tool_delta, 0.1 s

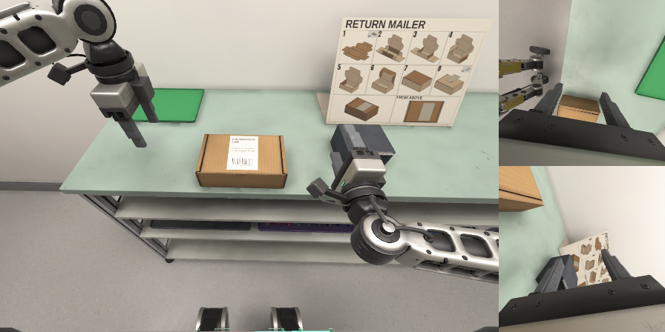R 202 313 309, 5 4 100, 0 -100 4, 70. L -227 295 337, 0 100 0, 3 0 100, 70. Base. Head 0 52. Camera 448, 0 78 62, 100 0 0

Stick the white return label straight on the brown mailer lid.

done
